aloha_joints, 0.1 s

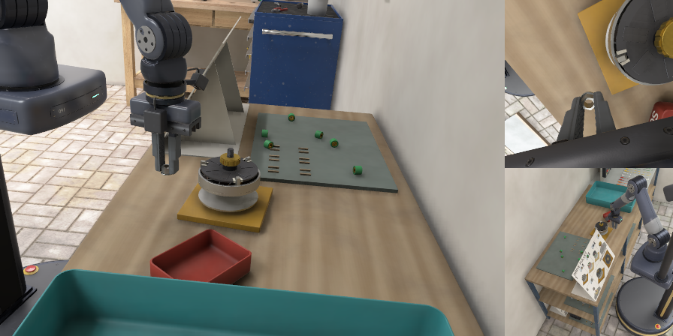R joints 19 47 95 1 38 -107, 468 -137 88, 0 1 -100, 100 -4 0, 16. Torso joints 587. Base. Camera 796 -797 445, -22 87 -44, 96 28 7
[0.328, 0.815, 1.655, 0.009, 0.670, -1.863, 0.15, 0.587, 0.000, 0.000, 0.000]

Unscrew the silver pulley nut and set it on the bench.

[0.373, 0.886, 1.721, -0.006, 0.536, -1.643, 0.00, 0.587, 0.000, 0.000, 0.000]
